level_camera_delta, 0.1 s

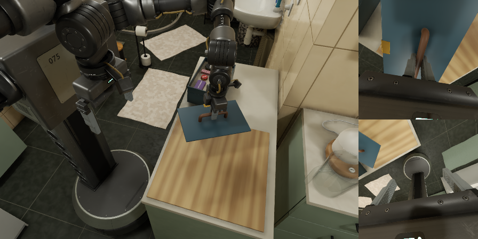R -157 408 367, 0 100 0, -50 0 -86, 110. L 140 694 608, 0 100 0, 21 0 -98, 13. Camera 868, 0 77 64, 100 0 0

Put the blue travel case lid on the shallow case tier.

R500500500 L505496542500486500487
